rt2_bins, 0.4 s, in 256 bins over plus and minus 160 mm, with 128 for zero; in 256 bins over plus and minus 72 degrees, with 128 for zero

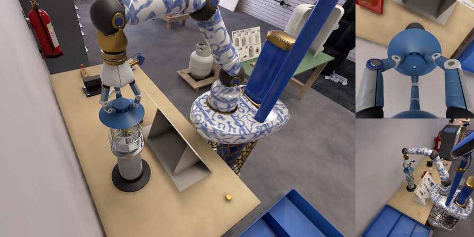R 558 96 432, 0 0 -100, 0 100 0, 48, tips 0 -32 146, 27 16 146, -29 17 146. Base. Camera 616 558 839, -35 -61 -71, -91 40 10

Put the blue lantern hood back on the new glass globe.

0 127 128 118 128 128 128 195 128 128 128 128 128 128 128 128 128 128 128 128
